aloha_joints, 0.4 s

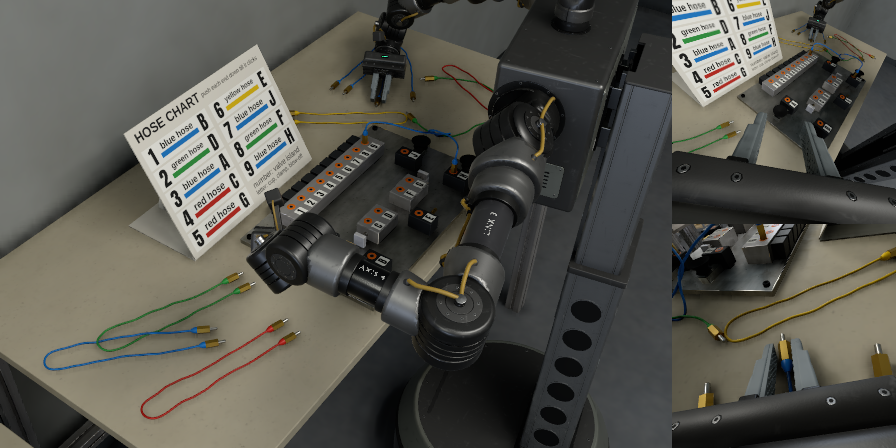R joints 74 41 -123 48 -30 78 -161, 533 -354 15, -19 85 -50, 98 22 0, 18. L joints 129 101 -122 111 -58 44 -132, 385 435 250, 30 -81 -50, -94 -34 0, 40. Torso joints 790. Base. Camera -110 1389 1232, 30 -68 -67, -91 -41 1
[2.246, 1.762, -2.132, 1.939, -1.013, 0.765, -2.311, 0.37, 1.297, 0.722, -2.154, 0.829, -0.530, 1.353, -2.805, 0.17, 0.790, 0.000, 0.000, 0.000]

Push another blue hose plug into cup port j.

[2.246, 1.762, -2.133, 1.939, -1.012, 0.765, -2.310, 0.37, 1.296, 0.720, -2.154, 0.826, -0.529, 1.353, -2.805, 0.00, 0.790, 0.000, 0.000, 0.000]
